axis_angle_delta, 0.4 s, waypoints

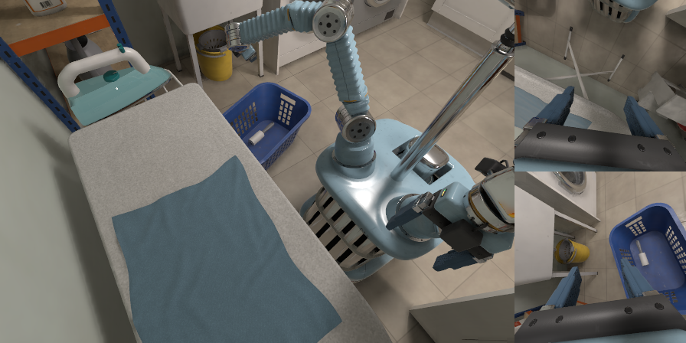R 184 -714 721, -47 -51 -72, -15 85 -51, 68. L 380 184 958, 24 -11 -96, -23 96 -16, 86. Camera 679 154 1424, -26 -44 -86, -84 54 -2

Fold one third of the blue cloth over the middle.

right position: 4.3 1.8 5.7; rotation: -0.31 -0.82 -0.48 26.6; gripper: 6.5
left position: 2.4 -3.7 -0.1; rotation: -0.57 -0.01 0.82 14.4; gripper: 8.3
